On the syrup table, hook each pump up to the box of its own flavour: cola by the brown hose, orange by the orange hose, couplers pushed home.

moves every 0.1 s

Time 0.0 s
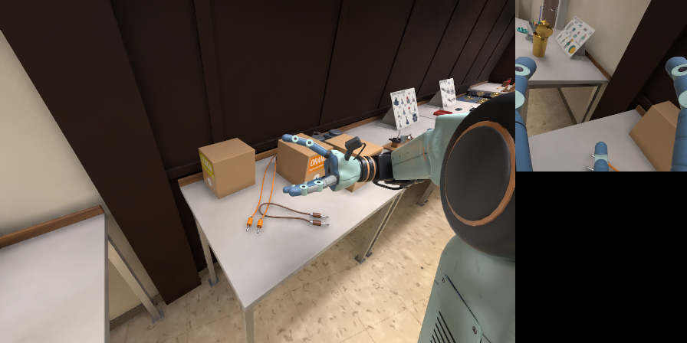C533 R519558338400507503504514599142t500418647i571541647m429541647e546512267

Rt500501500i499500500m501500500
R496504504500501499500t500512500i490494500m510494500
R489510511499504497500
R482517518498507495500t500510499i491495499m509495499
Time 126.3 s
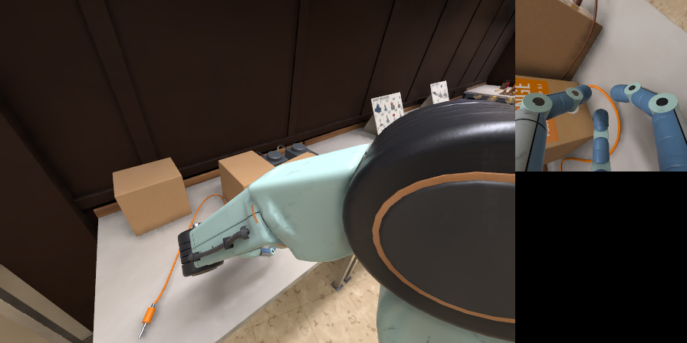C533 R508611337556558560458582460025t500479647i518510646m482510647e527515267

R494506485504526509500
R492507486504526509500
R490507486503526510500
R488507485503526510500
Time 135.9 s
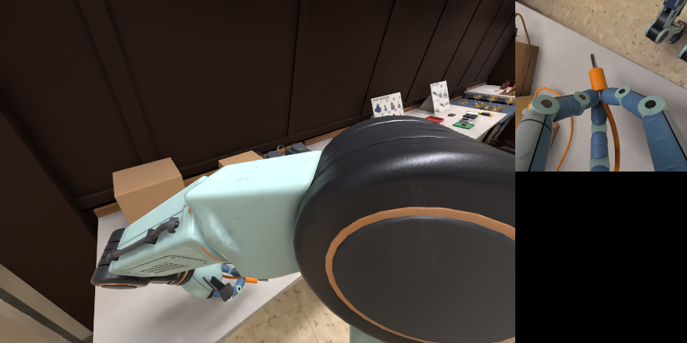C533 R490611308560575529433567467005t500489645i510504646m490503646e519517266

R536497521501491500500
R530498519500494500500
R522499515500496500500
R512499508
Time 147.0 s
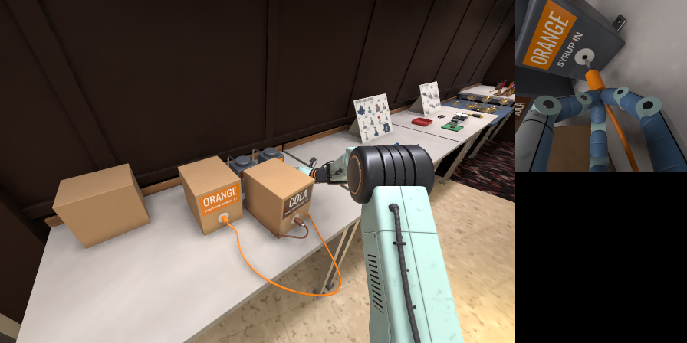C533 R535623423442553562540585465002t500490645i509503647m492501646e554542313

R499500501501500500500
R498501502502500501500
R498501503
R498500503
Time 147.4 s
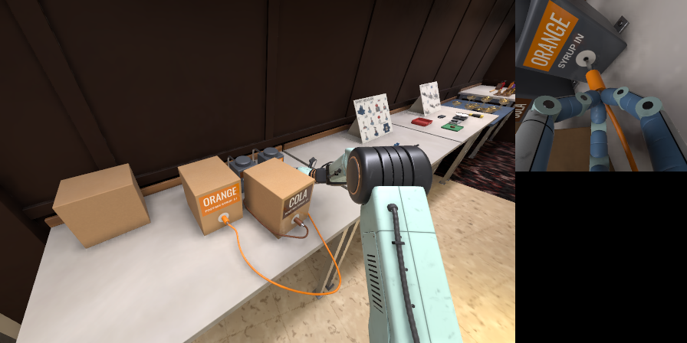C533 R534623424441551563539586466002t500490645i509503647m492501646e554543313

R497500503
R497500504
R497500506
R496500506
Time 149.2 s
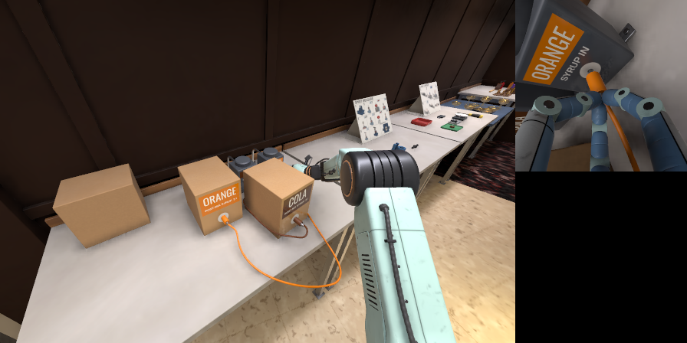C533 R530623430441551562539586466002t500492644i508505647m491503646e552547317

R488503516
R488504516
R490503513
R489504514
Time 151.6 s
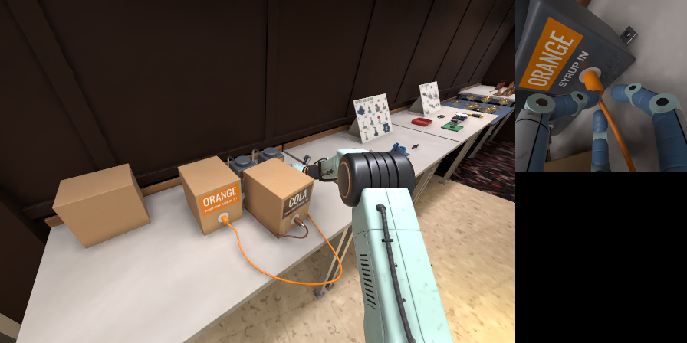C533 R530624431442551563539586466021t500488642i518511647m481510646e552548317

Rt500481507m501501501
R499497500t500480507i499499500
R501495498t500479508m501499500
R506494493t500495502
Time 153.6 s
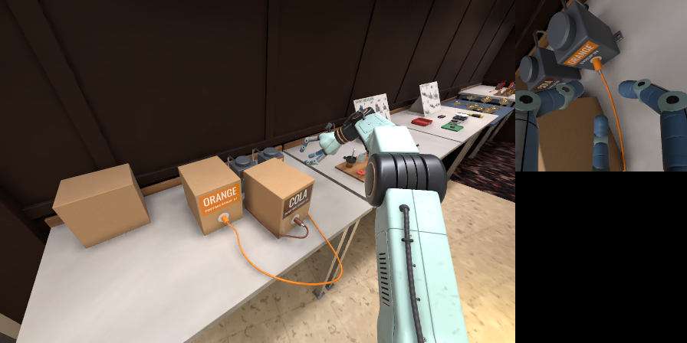C533 R554593423441571539562571466044t500469647i526515647m474515647e564548316

hold
hold
hold
hold
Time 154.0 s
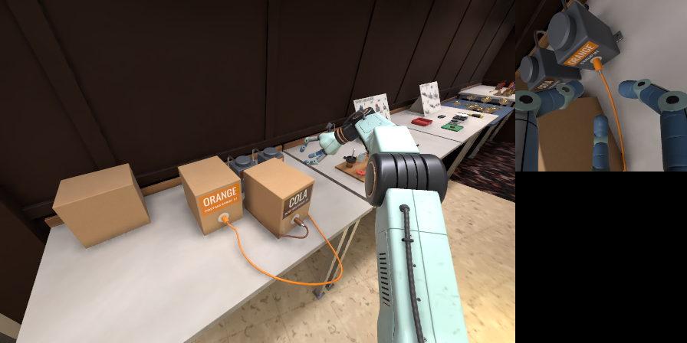C533 R554593423441571539562571466044t500469647i526515647m474515647e564548316

hold
hold
hold
hold
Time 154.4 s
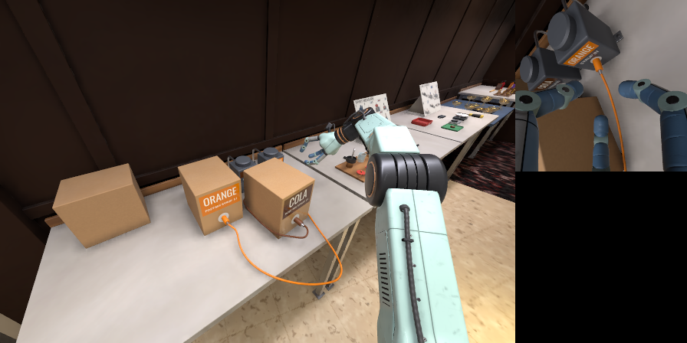C533 R554593423441571539562571466044t500469647i526515647m474515647e564548316

done
